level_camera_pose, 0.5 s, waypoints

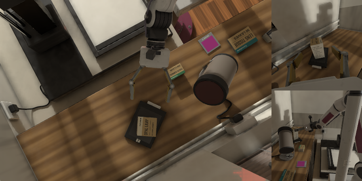R 61 867 64, -8 38 -92, -100 0 9, 115. Camera 1975, 1 99 10, 100 -1 0
R515717266492538408400500509115

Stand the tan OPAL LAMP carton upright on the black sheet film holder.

R516714271492538408400500508115
